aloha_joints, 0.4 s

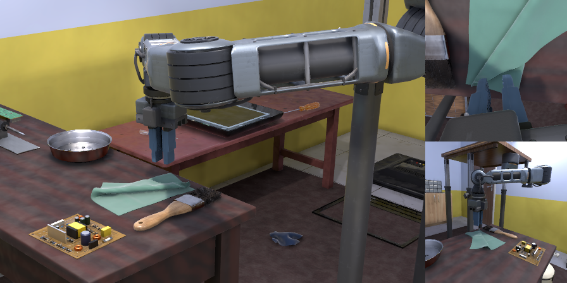R joints 24 87 98 103 93 84 37, 464 -499 823, -2 3 -100, 26 -97 -3, 18. Torso joints 238. Camera 1403 525 1355, -69 -64 -34, -69 72 2
[0.427, 1.512, 1.704, 1.797, 1.629, 1.466, 0.652, 0.19, 0.238]

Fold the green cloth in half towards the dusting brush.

[0.531, 1.519, 1.690, 1.474, 1.602, 1.462, 1.063, 0.19, 0.238]
